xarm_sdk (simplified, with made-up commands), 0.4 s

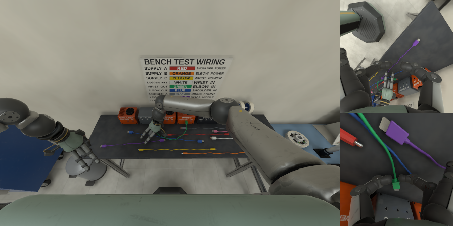R 524 104 2, 6 18 -98, -68 72 10, 12, tips 0 -18 128, 23 103 129, 0 12 129, -23 102 130. L 346 395 161, 6 -17 -98, 82 57 -5, 15, tips 0 17 129, 23 -103 129, 0 -16 131, -23 -102 129. Base. Head 0 51. Camera 130 3 707, 63 0 -78, 0 -100 0
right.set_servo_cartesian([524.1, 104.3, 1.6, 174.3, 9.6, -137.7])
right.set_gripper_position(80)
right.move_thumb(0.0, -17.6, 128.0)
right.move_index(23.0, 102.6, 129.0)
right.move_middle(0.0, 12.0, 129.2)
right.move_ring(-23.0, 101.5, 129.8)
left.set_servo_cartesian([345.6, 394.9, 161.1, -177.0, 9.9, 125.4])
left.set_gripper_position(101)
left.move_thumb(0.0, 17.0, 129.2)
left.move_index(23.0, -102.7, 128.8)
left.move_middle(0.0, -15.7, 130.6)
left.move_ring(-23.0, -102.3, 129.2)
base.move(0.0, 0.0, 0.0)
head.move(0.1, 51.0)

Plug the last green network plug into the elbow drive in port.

right.set_servo_cartesian([523.7, 104.8, 1.0, 174.2, 9.6, -137.7])
right.set_gripper_position(90)
right.move_thumb(0.0, -15.8, 128.7)
right.move_index(23.0, 103.0, 128.6)
right.move_middle(0.0, 15.8, 131.5)
right.move_ring(-23.0, 103.0, 129.4)
left.set_servo_cartesian([345.6, 394.8, 161.2, -177.0, 10.0, 125.4])
left.move_thumb(0.0, 16.9, 129.3)
left.move_index(23.0, -102.2, 128.9)
left.move_middle(0.0, -16.0, 130.6)
left.move_ring(-23.0, -102.5, 129.0)
base.move(-0.1, 0.0, 0.0)
head.move(0.2, 50.9)
